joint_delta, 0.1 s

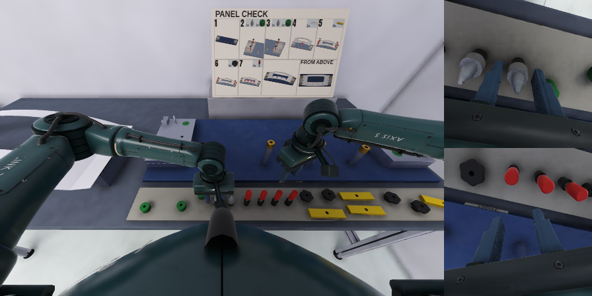R joints 85 56 -89 124 -95 89 -139, 373 -206 103, 0 -1 -100, -44 90 -1, 38. L joints 81 20 -102 114 76 -80 96, 333 22 18, 0 0 -100, 0 100 0, 38. Torso joints 356. Base. Head 0 46. Camera 110 0 489, 70 0 -72, 0 -100 0

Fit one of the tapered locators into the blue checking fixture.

R501500501500501501500500 L504500499502503501501462
